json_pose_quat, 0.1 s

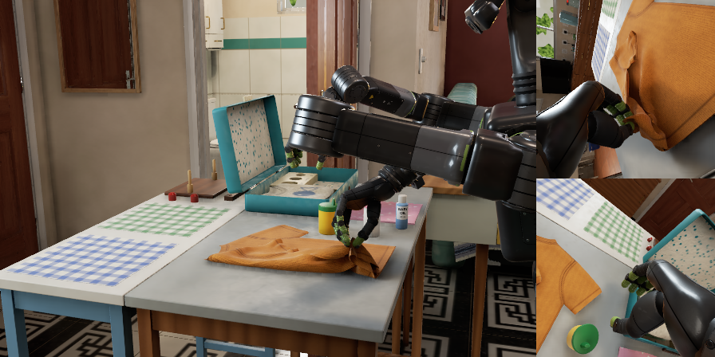R 554 -226 171, 0 0 -100, 100 -8 0, 52, tips 15 13 124, 21 80 125, 4 80 125, -13 81 122, -28 83 109. L 372 27 67, 5 52 -85, -99 10 0, 1, tips 16 -41 122, 21 -57 125, 4 -56 124, -12 -53 122, -28 -56 109. Base. Camera 97 1165 460, 37 -91 -22, -93 -37 -2
{"right": {"position": [0.554, -0.226, 0.171], "rotation": [0.001, -0.736, -0.677, -0.002], "gripper": 0.052, "thumb": [0.015, 0.013, 0.124], "index": [0.021, 0.080, 0.125], "middle": [0.004, 0.080, 0.125], "ring": [-0.013, 0.081, 0.122], "little": [-0.028, 0.083, 0.109]}, "left": {"position": [0.372, 0.027, 0.067], "rotation": [0.199, -0.645, 0.715, 0.182], "gripper": 0.001, "thumb": [0.016, -0.041, 0.122], "index": [0.021, -0.057, 0.125], "middle": [0.004, -0.056, 0.124], "ring": [-0.012, -0.053, 0.122], "little": [-0.028, -0.056, 0.109]}, "base": [0.000, 0.000, 0.000]}

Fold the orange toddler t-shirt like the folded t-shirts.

{"right": {"position": [0.554, -0.226, 0.172], "rotation": [0.000, -0.736, -0.677, -0.002], "thumb": [0.015, 0.014, 0.124], "ring": [-0.013, 0.080, 0.122]}, "left": {"position": [0.370, 0.019, 0.065], "rotation": [0.206, -0.652, 0.703, 0.195], "gripper": 0.000, "thumb": [0.016, -0.045, 0.120], "index": [0.021, -0.054, 0.124]}}
